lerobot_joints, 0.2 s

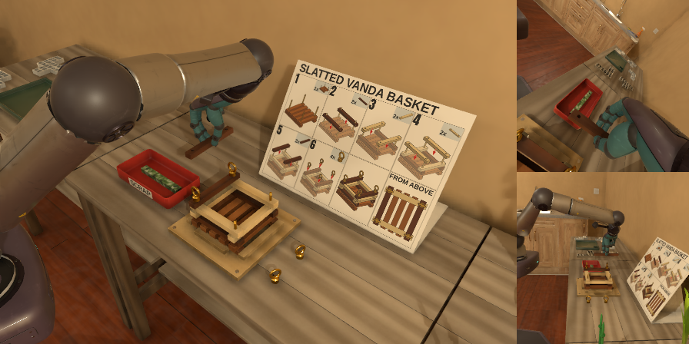R joints 32 50 57 73 -3 78 -95, 556 94 157, 0 1 -100, -32 95 1, 13, tips 15 33 124, 23 61 125, 6 60 125, -10 42 56, -22 42 51. Torso joints 580. Base. Camera 189 -617 672, 46 65 -61, 81 -58 -1
{"j1.pos": 32.0, "j2.pos": 50.3, "j3.pos": 56.8, "j4.pos": 72.6, "j5.pos": -3.0, "j6.pos": 77.6, "j7.pos": -94.5, "grip.pos": 13, "thumb_x.pos": 15.3, "thumb_y.pos": 32.5, "thumb_z.pos": 124.2, "index_x.pos": 23.1, "index_y.pos": 60.6, "index_z.pos": 125.1, "middle_x.pos": 6.3, "middle_y.pos": 60.1, "middle_z.pos": 125.2, "ring_x.pos": -10.3, "ring_y.pos": 42.1, "ring_z.pos": 56.1, "little_x.pos": -22.0, "little_y.pos": 42.0, "little_z.pos": 51.0, "t1.pos": 579.8, "forward.pos": 0.0, "left.pos": 0.0, "turn_left.pos": 0.0}

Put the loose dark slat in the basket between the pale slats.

{"j1.pos": 39.6, "j2.pos": 50.1, "j3.pos": 56.3, "j4.pos": 72.1, "j5.pos": -3.1, "j6.pos": 82.1, "j7.pos": -99.6, "grip.pos": 0, "thumb_x.pos": 16.8, "thumb_y.pos": 49.3, "thumb_z.pos": 119.0, "index_x.pos": 22.7, "index_y.pos": 52.8, "index_z.pos": 123.0, "middle_x.pos": 5.7, "middle_y.pos": 51.5, "middle_z.pos": 121.7, "ring_x.pos": -10.5, "ring_y.pos": 42.3, "ring_z.pos": 56.0, "little_x.pos": -21.5, "little_y.pos": 41.5, "little_z.pos": 51.2, "t1.pos": 579.8, "forward.pos": 0.0, "left.pos": 0.1, "turn_left.pos": 0.0}
